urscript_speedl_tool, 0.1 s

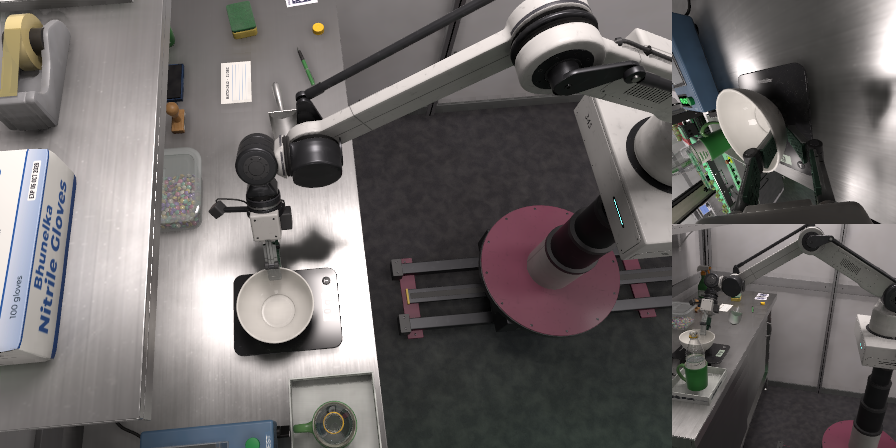R -133 994 313, 5 81 -58, -7 58 81, 10. Base. Camera 1964, -1 92 39, 100 1 0

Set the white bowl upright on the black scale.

speedl(in_tool([0.000, 0.000, 0.000, 0.00, 0.00, 0.00]), a=5)
rq_move(254)
set_base([0.000, 0.000, 0.00])
